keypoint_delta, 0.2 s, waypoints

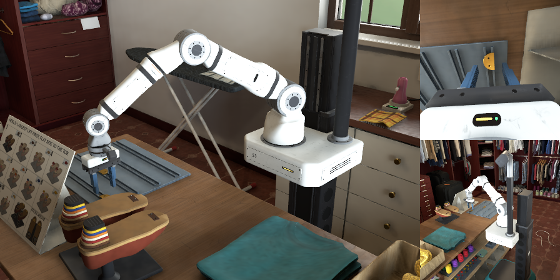R -354 743 1321, 0 100 1, -73 1 -68, 52. Base. Camera 806, -1 41 91, 100 2 0

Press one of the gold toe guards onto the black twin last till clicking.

R501504500499499501499499501
